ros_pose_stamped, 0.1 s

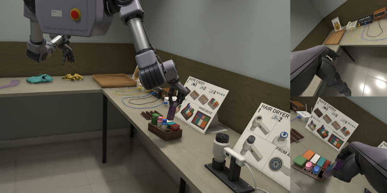R 321 -404 225, 2 16 -99, 76 -64 -9, 26, tips 15 26 124, 22 67 125, 5 66 125, -12 42 56, -28 40 50. L 593 425 327, 0 0 -100, -100 0 0, 96, tips 15 12 123, 26 -105 124, 5 -106 125, -16 -106 122, -40 -102 103. Base. Camera -1123 -677 668, 92 28 -28, 31 -95 5
right_pose: {position: {x: 0.3214, y: -0.4038, z: 0.2250}, orientation: {x: -0.905, y: -0.417, z: -0.046, w: 0.070}}
right_gripper: {position: 0.0260}
right_thumb: {thumb_x: 0.0149, thumb_y: 0.0256, thumb_z: 0.1238}
right_index: {index_x: 0.0222, index_y: 0.0668, index_z: 0.1252}
right_middle: {middle_x: 0.0050, middle_y: 0.0663, middle_z: 0.1251}
right_ring: {ring_x: -0.0117, ring_y: 0.0422, ring_z: 0.0563}
right_little: {little_x: -0.0278, little_y: 0.0402, little_z: 0.0504}
left_pose: {position: {x: 0.5929, y: 0.4247, z: 0.3269}, orientation: {x: -0.707, y: 0.707, z: 0.000, w: 0.001}}
left_gripper: {position: 0.0960}
left_thumb: {thumb_x: 0.0150, thumb_y: 0.0120, thumb_z: 0.1231}
left_index: {index_x: 0.0259, index_y: -0.1054, index_z: 0.1244}
left_middle: {middle_x: 0.0050, middle_y: -0.1062, middle_z: 0.1253}
left_ring: {ring_x: -0.0161, ring_y: -0.1063, ring_z: 0.1217}
left_little: {little_x: -0.0397, little_y: -0.1020, little_z: 0.1032}
base: {forward: 0.0000, left: 0.0000, turn_left: 0.000}

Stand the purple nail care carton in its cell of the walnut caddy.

right_pose: {position: {x: 0.3316, y: -0.3957, z: 0.2250}, orientation: {x: -0.891, y: -0.444, z: -0.052, w: 0.081}}
right_gripper: {position: 0.0113}
right_thumb: {thumb_x: 0.0189, thumb_y: 0.0589, thumb_z: 0.1105}
right_index: {index_x: 0.0213, index_y: 0.0491, index_z: 0.1196}
right_middle: {middle_x: 0.0050, middle_y: 0.0490, middle_z: 0.1170}
right_ring: {ring_x: -0.0116, ring_y: 0.0422, ring_z: 0.0562}
right_little: {little_x: -0.0275, little_y: 0.0402, little_z: 0.0504}
left_pose: {position: {x: 0.5926, y: 0.4249, z: 0.3265}, orientation: {x: -0.707, y: 0.707, z: 0.000, w: 0.000}}
